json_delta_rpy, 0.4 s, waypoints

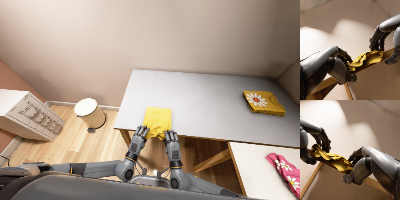R 383 -59 779, 84 26 -48, 50 -2 86, 43, tips 17 17 124, 26 76 125, 6 76 125, -15 75 121. L 391 56 778, 81 -33 -48, -50 2 -86, 41, tips 17 -18 123, 26 -75 125, 6 -77 125, -15 -75 121. Base. Camera 125 8 1431, 62 7 -78, 11 -99 0

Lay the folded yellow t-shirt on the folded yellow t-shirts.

{"right": {"position": {"x": 1.5, "y": -0.8, "z": 4.5}, "rotation": {"roll": 0.2, "pitch": 0.9, "yaw": 0.0}, "grip": 0.32, "thumb": {"thumb_x": 0.0, "thumb_y": 6.3, "thumb_z": 0.0}, "index": {"index_x": -0.3, "index_y": -7.4, "index_z": 0.0}, "middle": {"middle_x": 0.0, "middle_y": -7.0, "middle_z": 0.0}, "ring": {"ring_x": 0.1, "ring_y": -6.6, "ring_z": 0.0}}, "left": {"position": {"x": 0.4, "y": -0.1, "z": 5.4}, "rotation": {"roll": -0.1, "pitch": 1.1, "yaw": 0.0}, "grip": 0.32, "thumb": {"thumb_x": 0.0, "thumb_y": -5.7, "thumb_z": -0.3}, "index": {"index_x": -0.1, "index_y": 5.9, "index_z": -0.2}, "middle": {"middle_x": 0.0, "middle_y": 5.1, "middle_z": 0.0}, "ring": {"ring_x": 0.2, "ring_y": 6.8, "ring_z": 0.0}}}
